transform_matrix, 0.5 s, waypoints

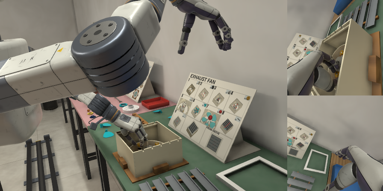R 620 -125 1261, 0 0 -100, 100 0 0, 96, tips 15 -12 123, 21 106 124, 4 106 125, -13 107 122, -28 104 102. L 451 149 866, 30 15 -94, -80 58 -17, 20, tips 15 -28 124, 23 -65 125, 7 -61 124, -10 -40 66, -21 -39 59. Base. Camera 353 -762 1346, 14 95 -29, 98 -17 -8
right matrix: 0.000 1.000 0.002 0.620 1.000 0.000 0.002 -0.125 0.002 0.002 -1.000 1.261; gripper: 0.096; thumb: 0.015 -0.012 0.123; index: 0.021 0.106 0.124; middle: 0.004 0.106 0.125; ring: -0.013 0.107 0.122; little: -0.028 0.104 0.102
left matrix: -0.518 -0.799 0.305 0.451 -0.803 0.577 0.150 0.149 -0.296 -0.167 -0.941 0.866; gripper: 0.020; thumb: 0.015 -0.028 0.124; index: 0.023 -0.065 0.125; middle: 0.007 -0.061 0.124; ring: -0.010 -0.040 0.066; little: -0.021 -0.039 0.059
base: 0.000 0.000 0.000

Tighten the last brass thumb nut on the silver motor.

right matrix: 0.000 1.000 0.000 0.622 1.000 0.000 0.000 -0.123 0.000 0.000 -1.000 1.260
left matrix: -0.513 -0.807 0.293 0.455 -0.807 0.570 0.157 0.150 -0.294 -0.156 -0.943 0.863; gripper: 0.014; thumb: 0.015 -0.032 0.124; index: 0.023 -0.061 0.125; middle: 0.006 -0.061 0.125
base: 0.000 0.001 0.001
